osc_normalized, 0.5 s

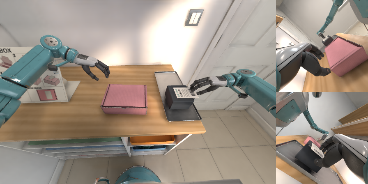R 491 -330 85, 1 67 -74, 1 74 67, 38, tips 15 21 124, 21 74 125, 4 73 125. L 564 174 143, -1 -34 -94, 4 94 -34, 47, tips 15 -16 125, 21 -78 125, 4 -78 125. Base. Camera 167 -3 452, 67 -3 -74, -4 -100 0

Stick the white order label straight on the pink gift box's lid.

[0.000, 0.000, 0.000, 0.000, 0.000, 0.000, 0.53, 0.000, 0.029, -0.003, 0.000, -0.041, -0.004, 0.000, -0.047, -0.004, 0.000, 0.000, 0.000, 0.000, 0.000, 0.000, 0.02, 0.000, 0.000, 0.000, 0.000, 0.000, 0.000, 0.000, 0.000, 0.000, 0.000, 0.000, 0.000]
